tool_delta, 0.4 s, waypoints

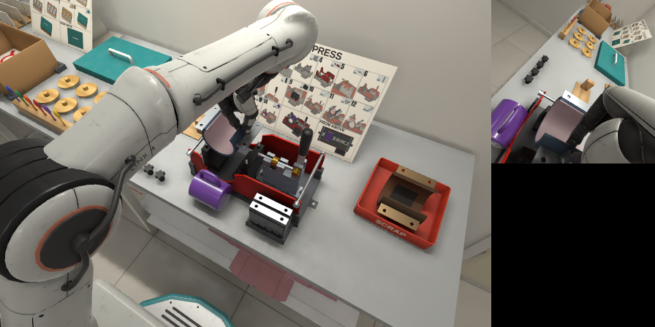R -18 525 492, 15 99 -6, -79 15 59, 0, tips 20 55 175, 23 76 178, 9 64 89, -15 61 79, -31 60 72. Base. Camera 730, -1 81 58, 100 2 0

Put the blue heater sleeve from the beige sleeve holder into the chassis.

R502500543501501500501t509542480i510456475m500500500r500500500l501500500 B500500500
